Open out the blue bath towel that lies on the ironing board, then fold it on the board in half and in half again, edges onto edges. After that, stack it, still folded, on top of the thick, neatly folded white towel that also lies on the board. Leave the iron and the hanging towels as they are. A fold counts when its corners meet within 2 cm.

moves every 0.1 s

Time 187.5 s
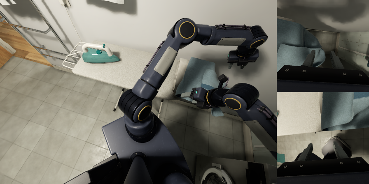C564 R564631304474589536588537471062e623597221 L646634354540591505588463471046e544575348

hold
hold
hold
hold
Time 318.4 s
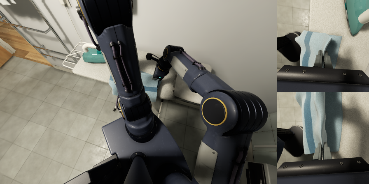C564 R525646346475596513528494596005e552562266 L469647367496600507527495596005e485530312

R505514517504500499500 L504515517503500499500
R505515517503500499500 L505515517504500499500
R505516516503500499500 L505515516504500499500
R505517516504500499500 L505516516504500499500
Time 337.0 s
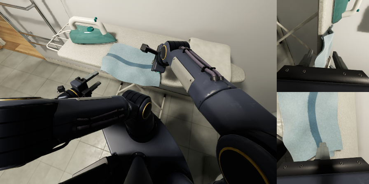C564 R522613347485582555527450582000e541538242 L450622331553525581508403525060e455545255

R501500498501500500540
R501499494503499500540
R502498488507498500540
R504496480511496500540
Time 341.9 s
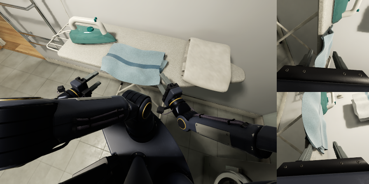C564 R528618325462513591505401516060e578545240 L450622331553525581508403525060e455545255

R500495499
hold
hold
hold
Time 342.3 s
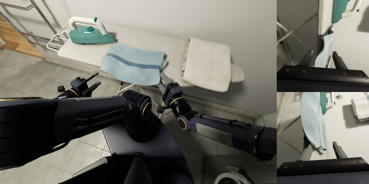C564 R528617325462513591505401516060e578544238 L450622331553525581508403525060e455545255

R500505500500500500460
R500510500500500500460
R500512499500500500460
R500511498
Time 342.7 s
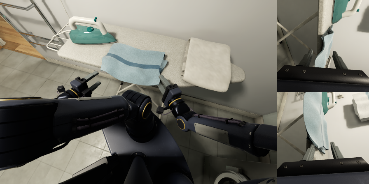C564 R528620325462513591505402517039e578546241 L450622331553525581508403525060e455545255

R500512497500500500460
R500511497501500500468
R500507498
hold
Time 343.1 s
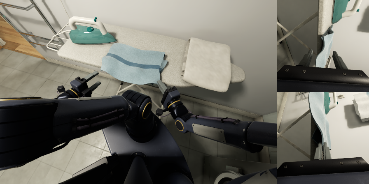C564 R528623324462513591505401516003e579549244 L450622331553525581508403525060e455545255

hold
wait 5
R499497502500501500500
R498493504
R497488506500502500500
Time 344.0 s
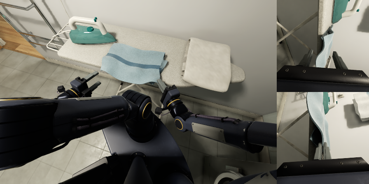C564 R527621326463513592505401516003e577548244 L450622331553525581508403525060e455545255

R496484509500503500500
R492485510500504500500
R489488511500504500500
R487495511500505500500
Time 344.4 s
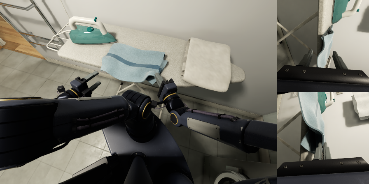C564 R524616330467513594506402516003e571543242 L450622331553525581508403525060e455545255

R487501509500506500500
R491510502
R496517497501502500500
R502519494501500500500
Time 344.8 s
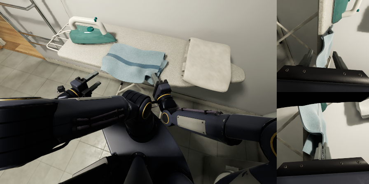C564 R520620331473513595507401515003e565545247 L450622331553525581508403525060e455545255

R504517492500499500500
R505513493500498500500
R504509495500498500500
R502505497
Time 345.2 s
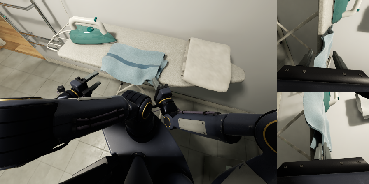C564 R521624329470513595507401516003e567548251 L450622331553525581508403525060e455545255

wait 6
R501501499500500500511
hold
hold
hold
hold
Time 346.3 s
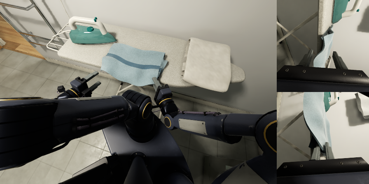C564 R522625329470513595507401516014e568548250 L450622331553525581508403525060e455545255

hold
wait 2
R499501498500499500500
R497503496500496500500
R496505493500494500500
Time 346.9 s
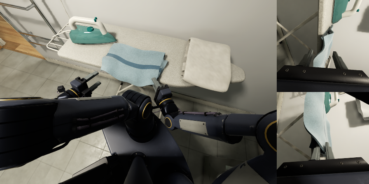C564 R521625328468513594506401516014e568549250 L450622331553525581508403525060e455545255

R496506489500492501500
R496506486500491501500e517506498
R496506485501491501500
R496505488501492501500
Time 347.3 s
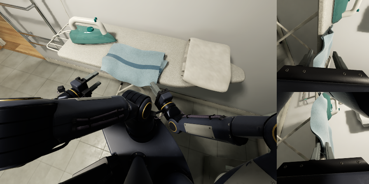C564 R519627323455512589505401516014e574551250 L450622331553525581508403525060e455545255

R497504490500494501500
R499502493500496501500
hold
R500501499
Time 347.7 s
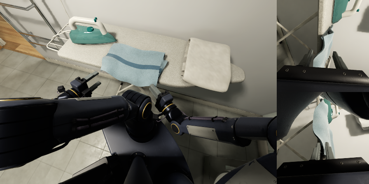C564 R518628320451512586505401516014e577553250 L450622331553525581508403525060e455545255

hold
hold
hold
hold
hold
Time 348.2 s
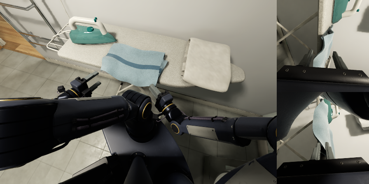C564 R518628320451512586505401516014e577553250 L450622331553525581508403525060e455545255

R501502496500501500540 L500502503501501500514
R502502494500502500540 L498504508501503499500
R504502496500502499540 L496507513502506498500
R505502500500502499540 L496508516503507497500
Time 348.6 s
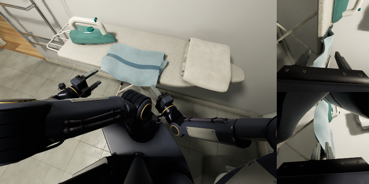C564 R519628319453512588505401516020e577552250 L448624335559522578508403522074e449549256

R506502506500502500540 L498507519502506497500
R506501511500501500540 L502506519501504498500
R505501513500500500533 L506504519501502500500
R503501514 L509502519
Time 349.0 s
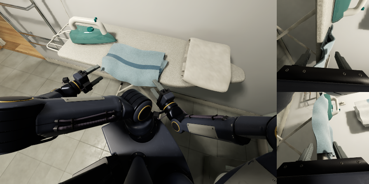C564 R521629324454512588505402516067e577553250 L450626344563519575506402520074e441555259

R501500513 L511501517
R499500512 L511501515
R498500510 L509500513500500500500e498498509
R498501508 L508500511e499497509
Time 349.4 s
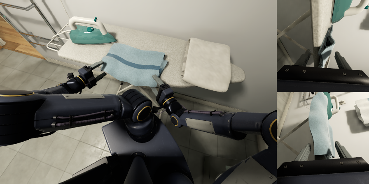C564 R520628329454512588505401516074e577554252 L454626350564519575507402520074e439555263

R499501506 L507500508
R500500504 L505501505
hold
L501500500
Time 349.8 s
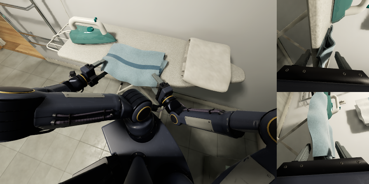C564 R520628331454512588505402516074e576554252 L455626353563519575507402520074e439555264

R500501499
hold
hold
R501498498 L500499499
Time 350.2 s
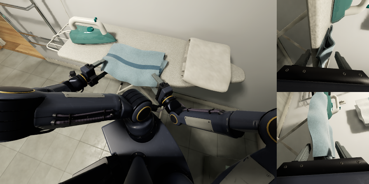C564 R520628331454512588505401516074e576554252 L456626353563519575507402520074e439554264

R500496497 L500498499
R500493496 L500496499
R500491495 L500494499
R500490495 L501494499
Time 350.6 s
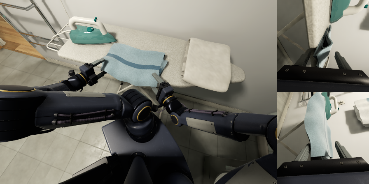C564 R520625329454512588505401516074e576552250 L455624352563520575507402520074e440553264

R500490495 L501494499
R501491499 L500494499
R501492502 L500495499
R501496504 L501496499
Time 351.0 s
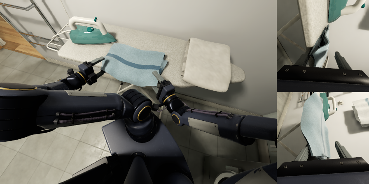C564 R520621329454512588505402517074e575549246 L455621352563520575507402520074e442551264

R500499504 L501497499
hold
hold
hold
L498505495
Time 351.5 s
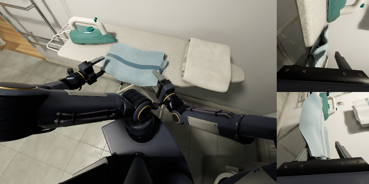C564 R520621330454512588505402516074e575549247 L455621352563519575507402520074e443550264

L495510490
L490508482
L487504475
L485502471e507499490
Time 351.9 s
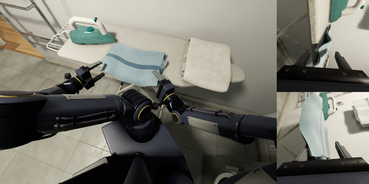C564 R520621330454512588505402516074e575549247 L451623345563519575506402520074e443553260

L486501473
L491501483
hold
hold
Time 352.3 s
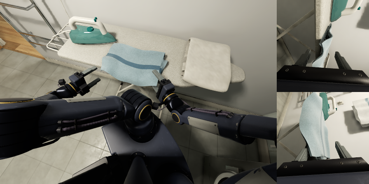C564 R520620330454512588505401516074e575549247 L447623338563519575506402520074e444552258

hold
hold
hold
L508493498497500501460
L516484497494501502460
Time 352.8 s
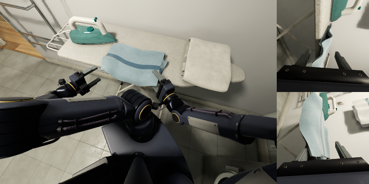C564 R520620330454512588505401516074e576549246 L449622338563521575507403522074e446550258

L525475495490501504460
L531470494487501504500
L531473494487501504460
L528478496489501503460
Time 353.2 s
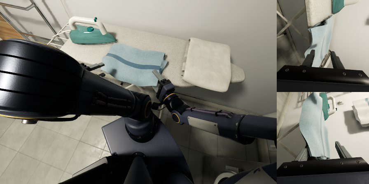C564 R520621330454512588505401516074e575549247 L458612336562536570513408536048e470532271

L527481497490501502460e554483515
L535489499490501501500e547494486
L544496501489501502500e543500469
L549502504489501503500e540503469
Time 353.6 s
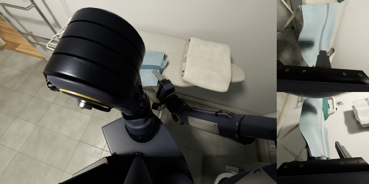C564 R520620330454512588505401516074e575548246 L472606336561549562516416551000e492528269

L549506505490501503500e536506475
L550508505489501502500e534508478
L549507505489501502500e529509479
L551508505489501503500e525509481
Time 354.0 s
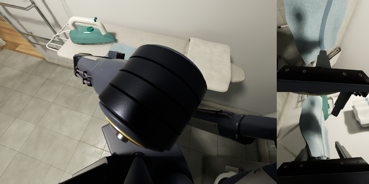C564 R520620330454512588505401516074e575549246 L494608338560562551521427565000e506530260

L550509505490501503500e518508484
L546513505494501501500e509506489
L540517505e499503494
L530521504
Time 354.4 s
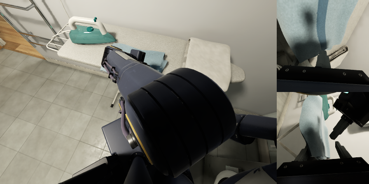C564 R520621330454512588505402516074e575549246 L514613340558570542524436573000e510533256

L519522503
L509520501
L503517500500500500500
L500510499
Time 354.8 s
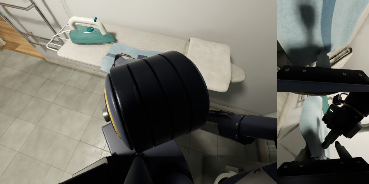C564 R520620330454512588505402516074e575549246 L521623342558570542524436573000e504530261

hold
L500501499
hold
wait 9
L500502500
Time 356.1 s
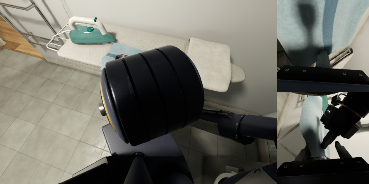C564 R520620330454512588505402516074e575549247 L521623342558570542524436573000e504530262

L499501502
L497501504
L495501506
L495501508
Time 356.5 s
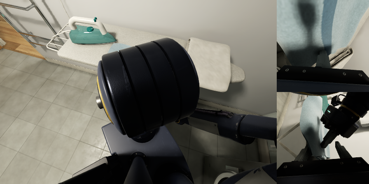C564 R520620330454512588505401516074e575549247 L520623343558570542524436573000e503529265

L495501508
L495502507
L496501505
L497501504
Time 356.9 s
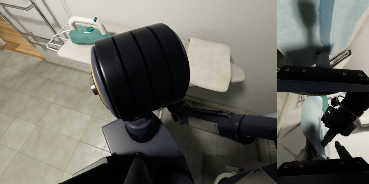C564 R520620330454512588505401516074e575549247 L519623345558570542524436573000e501528268

hold
hold
hold
hold
R500504499500500500460
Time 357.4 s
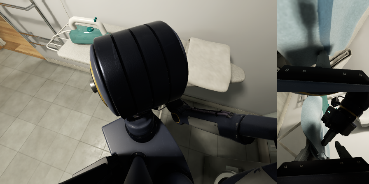C564 R520621330454512588505401516074e575549247 L519623346558570542524436573000e501528269

R500508499500500500460
R500511499500500500460
R499512498
R499513497500500500460
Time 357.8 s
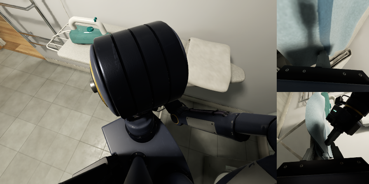C564 R520624330454512588505402516046e575551249 L519623346558570542524436573000e501528269

R499512497500500500460
R499510498500500500469
R499507499
R499505499
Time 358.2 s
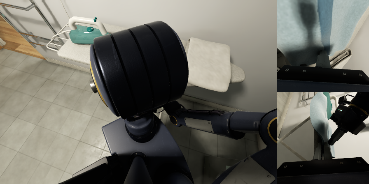C563 R520628330454512588506401516005e575554252 L519623346558570542524436573000e501528269

hold
hold
hold
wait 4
L498492500
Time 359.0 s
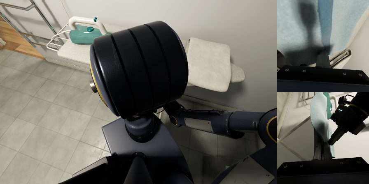C563 R520628330454511588506401515005e576554253 L519623346558570542524436573000e501528269

L495482499
L485475497503500500500
L474473493505499499500
L466476491506499498500e512505488
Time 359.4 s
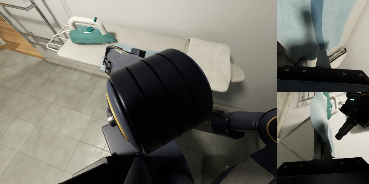C564 R520628329454511588506401515005e576554253 L514615345558568544524434571000e506531260

L461481490507500498500e505501498
L459484489508500498500e498498504
L458484489508500498500
L459485489507499498500
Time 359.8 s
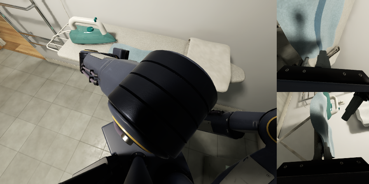C564 R520628329454511588506401515005e576554253 L496605340560560553520425563000e506530261

L462486490506499499500
L476492494504500499500
hold
L499501499
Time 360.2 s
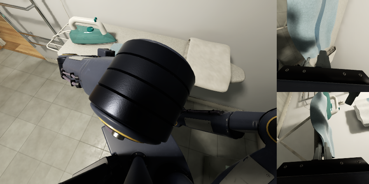C564 R520628329454511588506401515005e576554253 L486601338561556556518421558000e502529263

hold
L497501499501500500540
L485506499506500499540
L471511498511499497540
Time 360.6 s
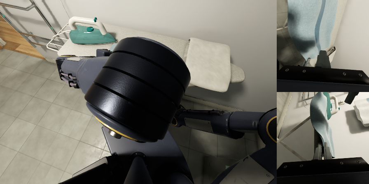C563 R519628329454511588506401515005e575554253 L483602338561553558518419555000e499529264

L464513497512499496540
L465513496512499497540
L465514497512499497540
L466513497512499497535
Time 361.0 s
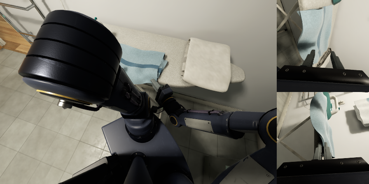C564 R520628329454511588506401515005e576554253 L468607336563538568512409540054e479529273

L465513496512499497500
L464514495513499497500
L468519499510499497500
L473524504507499498500
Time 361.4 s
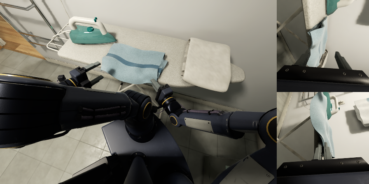C563 R520628330454511588506401515005e576554253 L454614336564522574507403523074e456542261

L480529511504499499500
L488532516e468526502
L501524521e479515509
L510513525e488506512
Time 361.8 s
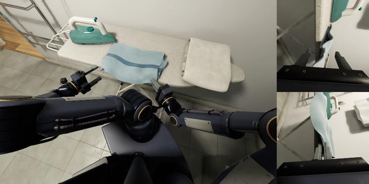C564 R520628329454511588506401515005e576554253 L448625342564518575506402519074e441554260

L515503523e496499511
L514500520e499497510
L511500515e500497508
L508500511
